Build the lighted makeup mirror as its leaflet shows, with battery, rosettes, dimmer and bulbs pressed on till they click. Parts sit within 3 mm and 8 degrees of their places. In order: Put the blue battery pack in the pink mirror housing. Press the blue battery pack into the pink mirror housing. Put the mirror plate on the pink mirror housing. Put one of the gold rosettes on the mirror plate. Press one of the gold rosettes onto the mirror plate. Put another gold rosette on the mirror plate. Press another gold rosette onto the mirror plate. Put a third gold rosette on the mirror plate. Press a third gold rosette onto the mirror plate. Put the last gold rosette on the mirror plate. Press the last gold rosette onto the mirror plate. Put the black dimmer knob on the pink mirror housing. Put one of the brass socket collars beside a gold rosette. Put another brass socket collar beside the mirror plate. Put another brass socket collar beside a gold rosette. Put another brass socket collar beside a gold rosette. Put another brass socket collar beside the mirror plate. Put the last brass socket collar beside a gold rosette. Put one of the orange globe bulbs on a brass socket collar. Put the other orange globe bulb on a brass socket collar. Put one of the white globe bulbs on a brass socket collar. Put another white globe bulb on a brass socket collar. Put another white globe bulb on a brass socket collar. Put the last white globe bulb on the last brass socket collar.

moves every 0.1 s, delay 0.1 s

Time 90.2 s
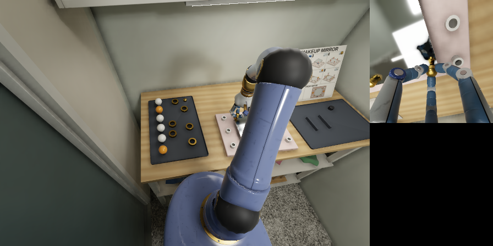C554 R570661378500600500424500565015t500485646i515508646m487508646e549552314

R500505500
hold
hold
hold
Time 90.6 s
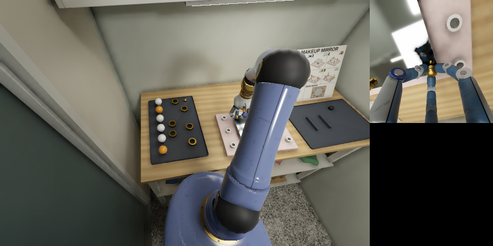C554 R570664378500600500424500565015t500485646i515508646m487508646e549553315

R500501500
R500502500
R500503500
R500503500
hold
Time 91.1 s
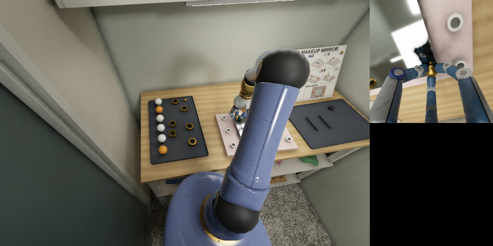C554 R570665378500600500424500565015t500485646i515508646m487508646e550553316

R500502500
Ri482492490
hold
Rt500510495i486494493m514492492
Rt500503499i495498498m505497498
Rt500499500i501500500m499500500
Rt500499500m499501500
Rt500498500i501501500m499501500
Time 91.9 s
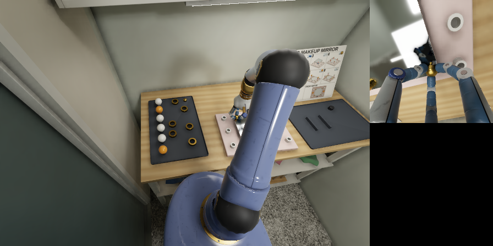C554 R570665378500600500424500565018t500483646i516509646m486508646e550553316

Rt500498500i502501500m498502500
Rt500494500i505503500m494504500
Rt500493501m493505501
Rt500492501m493504501
Rt500492502i501501501m498501501
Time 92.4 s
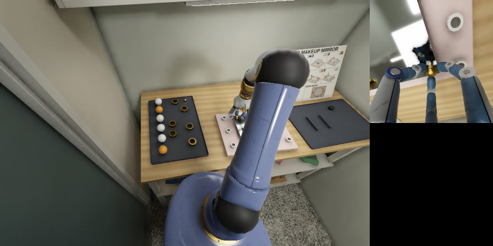C554 R570665378500600500424500565027t500480645i520511646m481511646e550553316

R500499499t500493502
R501490499t500494502
R500481501
R493483506t500502500
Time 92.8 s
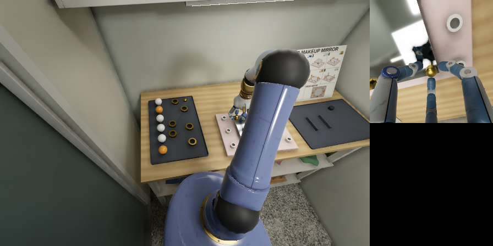C554 R570663378500600500424500565034t500473647i521512647m479512647e549553315

R486493510t500504500
R488501509
R494505505
R498507502
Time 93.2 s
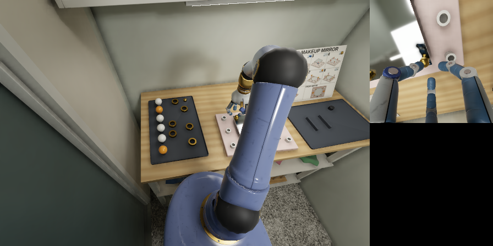C554 R566659381500600500424500565032t500475647i521512647m479512647e548552315

R500507501
R500506500500500500500
hold
hold
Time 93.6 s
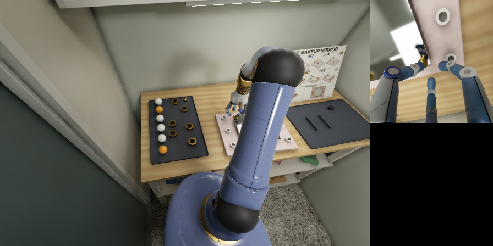C554 R566661382501600500424501565032t500477646i521512647m479512647e547553317

R499499501t500497501i502501500m499501500
R498494502500501501500
R492492505500504501500t500497500i501501500
R483491510501507500500t500499500
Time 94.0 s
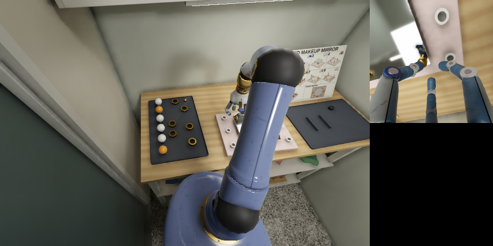C554 R566660382501600499425501566034t500474647i522512647m479513647e547553316

R470492518501510500500
R460491524500512500500t500501500
R454491528500513500500
R452493529500513500500
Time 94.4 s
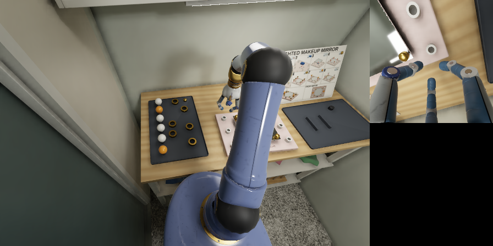C554 R554656389501600500434501575036t500474647i522513647m478513647e541554319

R451496529500514501500
R452498529500514501500
R452500530501514500500
R451503530501514500500
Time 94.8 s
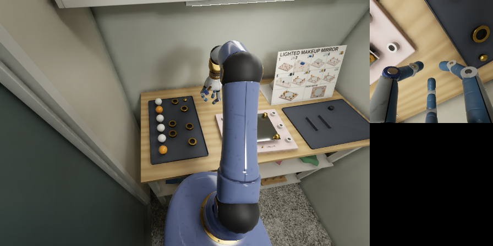C554 R534654401500600499451501587035t500474647i522513647m478513647e531561326

R451507530501513500500
R453510529501512500500
R456515527501511501500
R460520524501510501500
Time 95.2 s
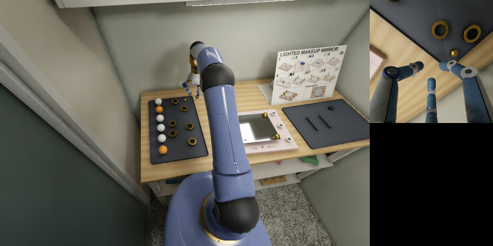C554 R513656414501600499469501595035t500474647i522513647m478513647e521575336

R475523516501507501500
R490522507501504500500
R499513502
hold
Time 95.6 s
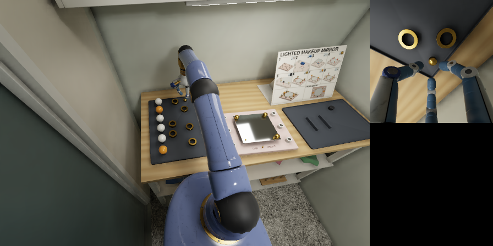C554 R502665421501600499480501598035t500474647i522513647m478513647e515591342

hold
hold
R500509500
R499518499500499501500
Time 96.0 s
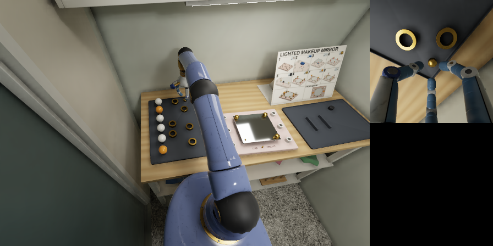C554 R502667421501600500480501598035t500474647i522513647m478513647e515592342

R499522500
R500520500
R500513500
hold
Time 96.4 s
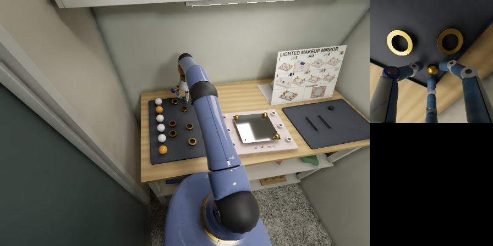C554 R502675421500600499479501598035t500474647i522513647m478513647e515595343

Rm499500500
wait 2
R500500500t500499500m498500500
R500499500i501500500
R500498500
Rm500500501
Rm501500500
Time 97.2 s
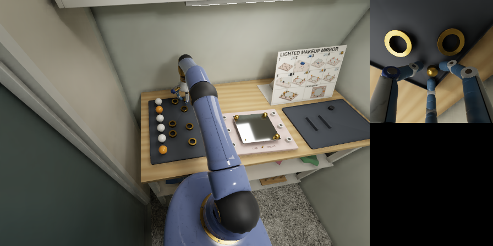C554 R502675421500600500479500598036t500474647i523513647m477513647e515595343

hold
Rt500503500i497499500m503498500
Rt500506500i495497500m505497500
hold
Rt500506500i495497500m505497500
Rt500505500i495497500m505497500
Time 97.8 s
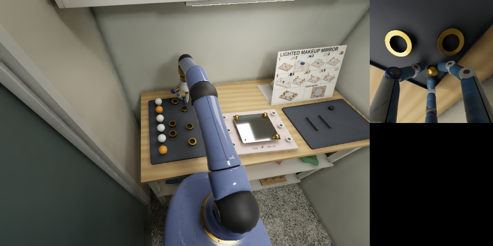C554 R502675421500600500479500598027t500479647i519511647m481511647e515595343

Rt500505500i495497500m505497500
Rt500506500i495497500m505497500
Rt500503499i495498498m505498498
Rt500508495i488493493m512493493
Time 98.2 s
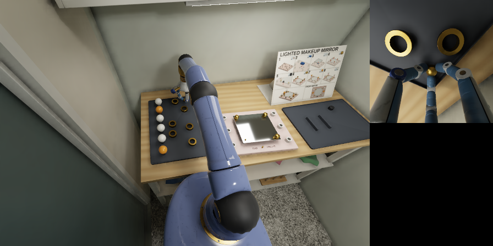C554 R502675421500600500479500598019t500483647i516509648m485509648e515595343

Rt500514492i482489488m518490488
Rt500515492i480489488m520489488
Rm519490488
Rm518490489
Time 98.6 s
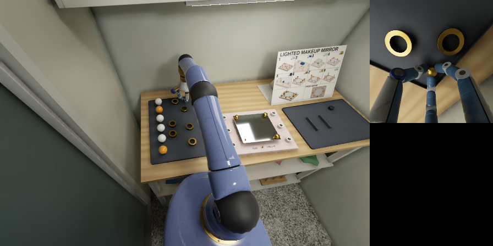C554 R502675421500600500479500598015t500485646i514508646m486507646e515595343

hold
hold
R500495500
R500489500
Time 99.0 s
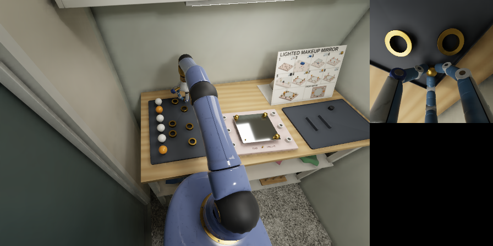C554 R502675421500600500479500598015t500485646i514508646m486507646e515595343

R500485499
R500484499
R500490500
R500496500
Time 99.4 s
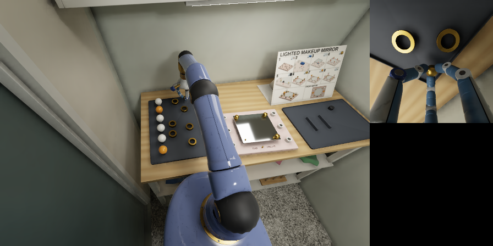C554 R502669421500600500479500598015t500485646i514508646m486507646e515592342

hold
hold
R506498494500499500500
R514497486500498500500
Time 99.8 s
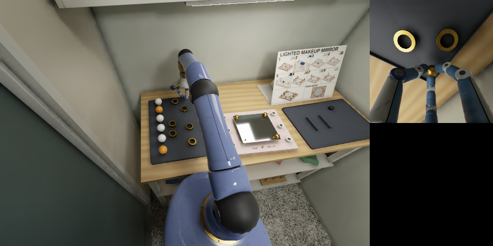C554 R502669421500600500479500598015t500485646i514508646m486507646e515592342

R523494476500498500500i481490488m519491489
R530493468500497500500
R535492463500497499500
R537491461499497499500
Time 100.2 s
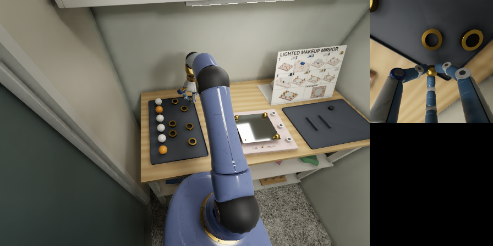C554 R512666410500600500475500597015t500485646i514508646m486507646e519575336

R537491461499496500500e514464474
R537491461499496500500
R538491460499496499500
R538492460499496499500
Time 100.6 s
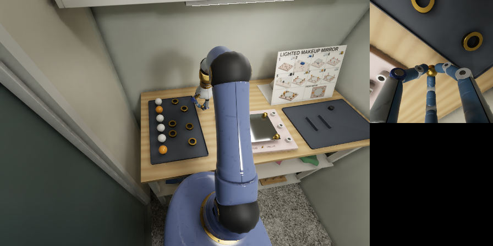C554 R528663393500600501470499595015t500485646i514508646m486507646e526559324

R538492460499496500500
R538492461499496500500
R538491461499496500500
R538491461498496499500
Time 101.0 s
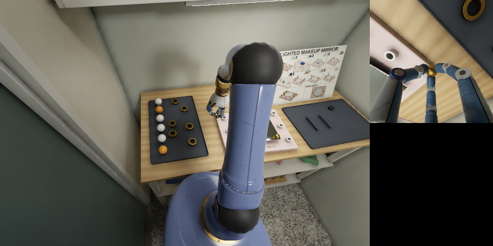C554 R543659376500600501464499593015t500485646i514508646m486507646e533548312

R537492461498496499500
R538492461499497500500
R538492461499497500500
R537493461499497500500
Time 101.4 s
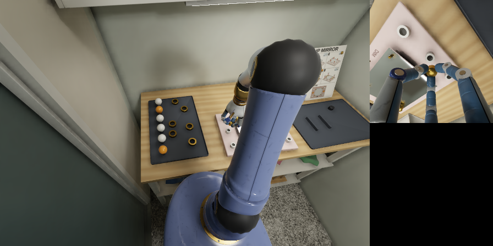C554 R559656359500600500459500591015t500485646i514508646m486507646e539541301

R535496462499497499500
R533501466499498499500
R522509479m519492489
R510515491499499500500
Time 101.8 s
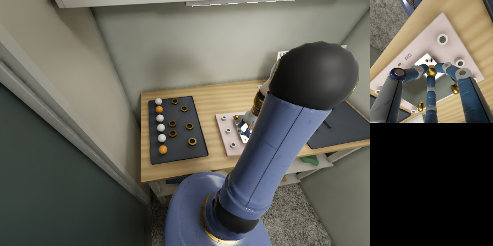C554 R573655344500600500456500590015t500485646i514508646m486507646e543538292

R502511498
hold
R500500500
hold
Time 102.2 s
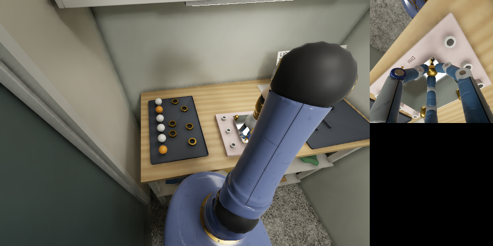C554 R574659343500600499455501589015t500485646i515508646m487508646e544539293

hold
hold
R500502501
R500505502
R500506502
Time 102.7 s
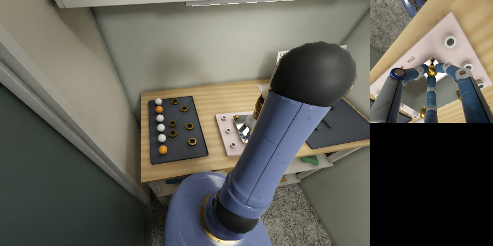C554 R574660343500600499455501589015t500485646i515508646m487508646e544539294

R500506501
R500506500
R500507500
R500505500
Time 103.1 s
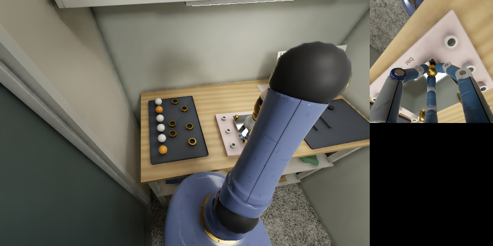C554 R574663343500600499455501589015t500485646i515508646m487508646e545540296

R500502500
hold
hold
R500501500
R500503500
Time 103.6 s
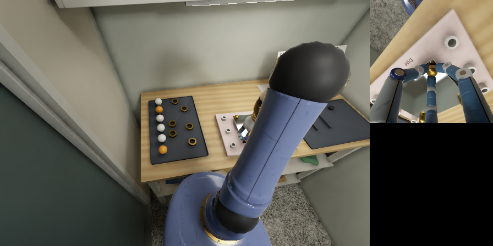C554 R574664343500600499455501589015t500485646i515508646m487508646e546540297

R500504500
R500503500i480491488
hold
hold
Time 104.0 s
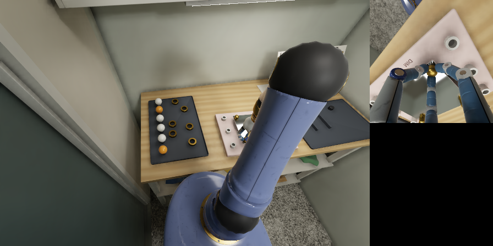C554 R574665343500600499455501589015t500485646i515508646m487508646e546541297

Rt500510495i484493492m514494493
Rt500503499i494497498m505498498
Rt500499500i501500500m499500500
Rt500499500i501501500m499501500
Rt500498500i501501500m499501500
Rt500498500i501501500m498501500
Rt500493500i504503500m494503500
Rt500492500i506504500m491505501
Ri504503500m490506501
